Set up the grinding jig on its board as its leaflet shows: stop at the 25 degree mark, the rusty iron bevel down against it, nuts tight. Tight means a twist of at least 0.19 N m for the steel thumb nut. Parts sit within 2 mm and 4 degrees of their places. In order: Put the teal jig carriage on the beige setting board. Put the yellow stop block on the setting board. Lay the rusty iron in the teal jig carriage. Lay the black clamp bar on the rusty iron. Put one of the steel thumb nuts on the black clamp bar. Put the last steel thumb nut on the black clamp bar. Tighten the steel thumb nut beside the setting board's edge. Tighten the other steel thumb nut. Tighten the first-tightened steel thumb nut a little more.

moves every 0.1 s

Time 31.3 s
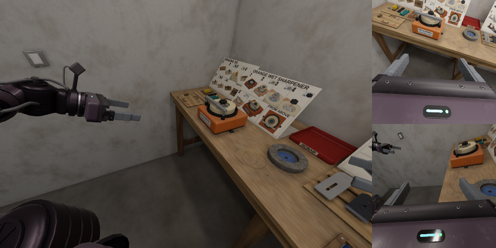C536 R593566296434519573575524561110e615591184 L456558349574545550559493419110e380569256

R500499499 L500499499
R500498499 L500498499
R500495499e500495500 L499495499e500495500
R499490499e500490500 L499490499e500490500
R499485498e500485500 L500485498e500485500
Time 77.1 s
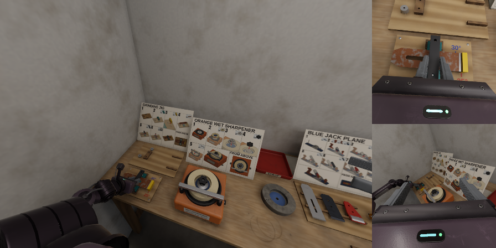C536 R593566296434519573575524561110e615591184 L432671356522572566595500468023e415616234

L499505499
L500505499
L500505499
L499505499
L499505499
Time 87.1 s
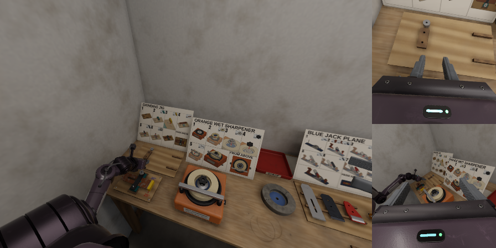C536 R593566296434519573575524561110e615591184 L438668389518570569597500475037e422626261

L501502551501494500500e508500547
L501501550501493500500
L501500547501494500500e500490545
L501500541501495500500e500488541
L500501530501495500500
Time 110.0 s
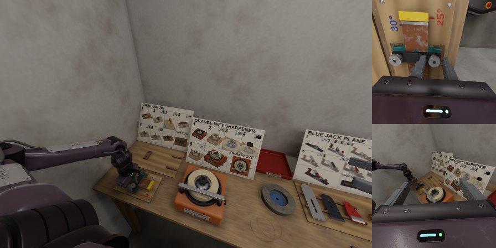C536 R593566296434519573575524561110e615591184 L430674348500600500465500406031e389566299

L500499498500477500500
L500499498500456500500
L499499498500447500500
L499499498500446500500e500502500
L499499499500446500500
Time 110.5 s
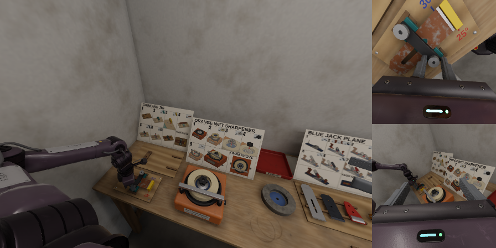C536 R593566296434519573575524561110e615591184 L430673348500600500548500412031e389567299

L499499499500446500500
L500499499500446500500
L500499498500446500500
L499499498500446500500
L499499498500446500500
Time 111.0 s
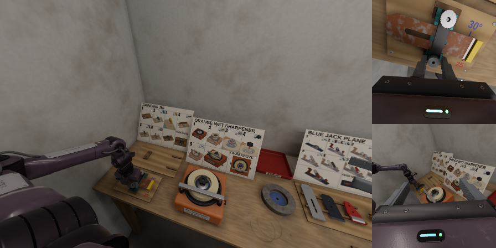C536 R593566296434519573575524561110e615591184 L430674348500600500600500497031e388573296

L499499498500446500500
L500498498500446500500e501506498
L500498499500446501500e501500502
L500499498500446501500e501497504
L500500498500445500500e500501500
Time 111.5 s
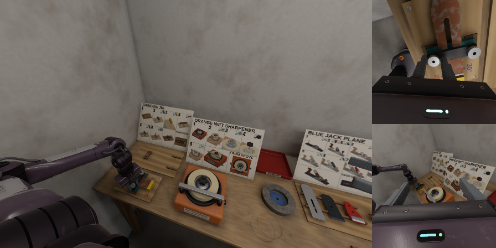C536 R593566296434519573575524561110e615591184 L430673348500600500553500585031e388576294

L499499498500446500500e500499501
L499499499500446500500e500499501
L500499499500446500500e501500502
L500499498500446500500e500497502
L499499498500446500500e500499501
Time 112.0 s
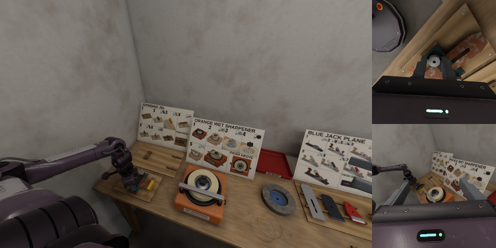C536 R593566296434519573575524561110e615591184 L430674348500600500454500589031e388576294

L499499499500446500500e501500502
L500499499500446500500e501501501
L500499498500445500500e500498501
L500499498500445500500e500501500
L500499499500446500500e500500501
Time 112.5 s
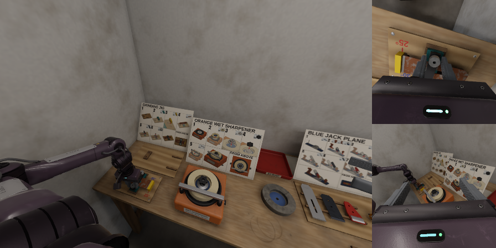C536 R593566296434519573575524561110e615591184 L430674348500600500400500504031e389577294

L500499499500446500500e500503499
L499499498500446500500
L499499499500450500500
L499499499500469500500
L500499499501489500500
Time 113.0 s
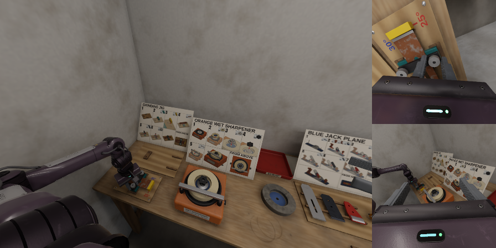C536 R593566296434519573575524561110e615591184 L430673348500600500427500431031e389582292

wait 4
L499499499
hold
L499499499
hold
hold
L500499499500500500469
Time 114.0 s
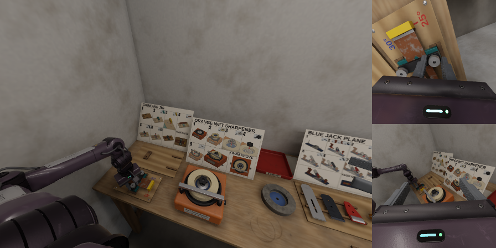C536 R593566296434519573575524561110e615591184 L430674349500600500427500431031e389582291

hold
hold
hold
hold
hold
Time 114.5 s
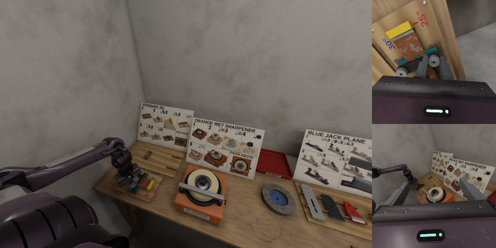C536 R593566296434519573575524561110e615591184 L430674349500600500427500431024e389582291

L500499499500504500500
L500499499500523500500
L500499499500544500500e498483508
L500499499500553500500
L500499499500554500500
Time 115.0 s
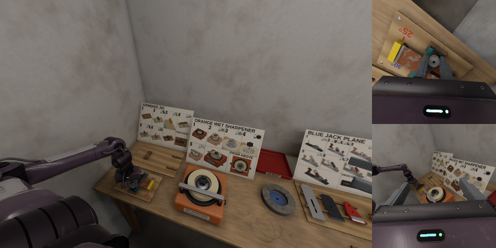C536 R593566296434519573575524561110e615591184 L430674349500600500400500490024e389577294

L500499499500554500500
L499499499500554500500e501481510
L499499499500554500500
L500499499500554500500
L500499499500554500500
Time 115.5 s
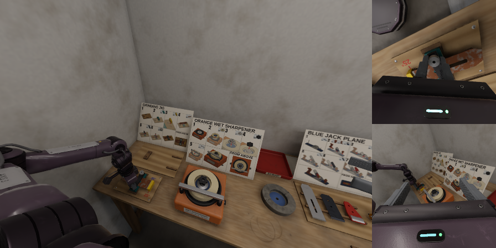C536 R593566296434519573575524561110e615591184 L430674349500600500441500581024e389568299

L499499499500554500500
L499499499501555500500
L499499499501555500500
L499499499500554500500
L499499499500554500500
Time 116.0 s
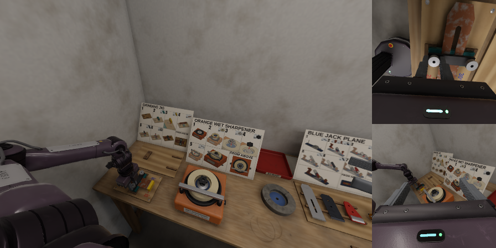C536 R593566296434519573575524561110e615591184 L430674348500600500541500591024e389566300

L500499499500554500500
L500499499500554500500
L500499499500554500500
L500499500500554500500
L500499500500555500500e500500500
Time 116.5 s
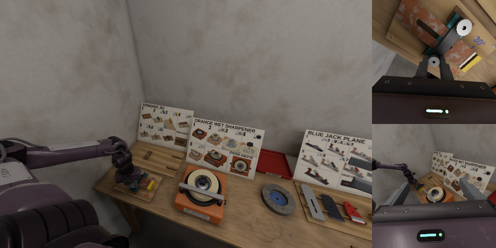C536 R593566296434519573575524561110e615591184 L430674348500600500599500511024e390565301

L500499500500555500500
L500499500500554499500
L500499500500554499500
L500499500501554500500
L500499499501554500500
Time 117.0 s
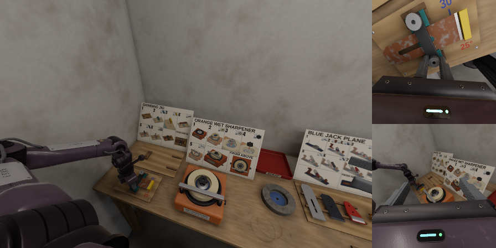C536 R593566296434519573575524561110e615591184 L430674349500600500560500420023e390565300

L499499498500554500500
L499499499500555500500
L499499499500555500500
L499499499500550500500
L500499499500531500500
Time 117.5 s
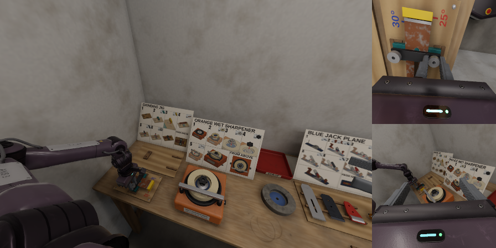C536 R593566296434519573575524561110e615591184 L430674348500600500468500405023e390565300

L500499499500511500500
hold
hold
L499499499500500500514
L499499499500500500508
hold
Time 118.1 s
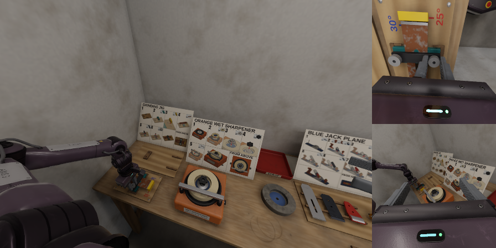C536 R593566296434519573575524561110e615591184 L430674349500600500464500407032e389565300

hold
L500499499500496500500
L500499498500477500500e501502500
L499499498500456500500
L499499499500447499500
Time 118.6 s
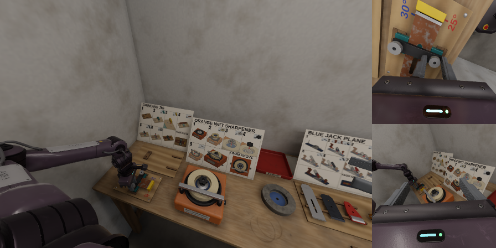C536 R593566296434519573575524561110e615591184 L430674349500600500508500400031e389566299

L499499498500446500500e500504499
L500499498500446500500
L500499498500446500500
L499499498500446500500
L499499498500446500500e500512495
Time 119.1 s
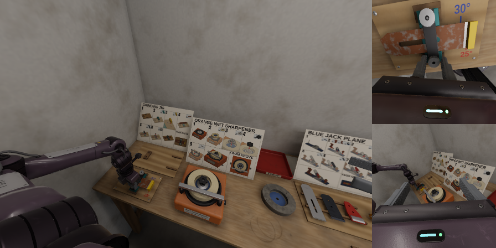C536 R593566296434519573575524561110e615591184 L430674348500600500590500457031e388572296

L500499498500446500500
L499499499500446500500
L499499499500446500500e501505499
L500499498500446501500e501496504
L500499498500445501500e501500502
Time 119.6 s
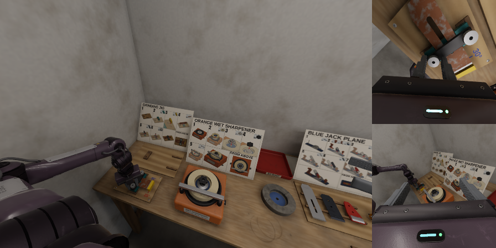C536 R593566296434519573575524561110e615591184 L430674348500600500583500556031e389577294

L500498499500445500500e500501500
L500498499500446500500e500501500
L499499498500446500500e500497502
L499500498500446500500e500498502
L500499498500446500500e501500502
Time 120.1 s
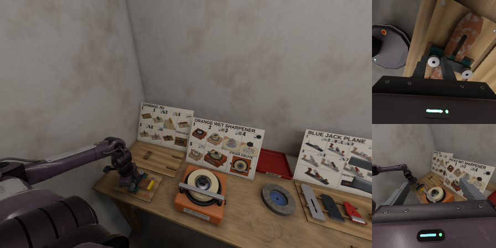C536 R593566296434519573575524561110e615591184 L430674349500600500493500600031e389577294

L500499499500446500500e501498503
L500499498500446500500e501499502
L499499498500446500500e500500500
L499499499500445500500e500501500
L499499499500445500500e500499501
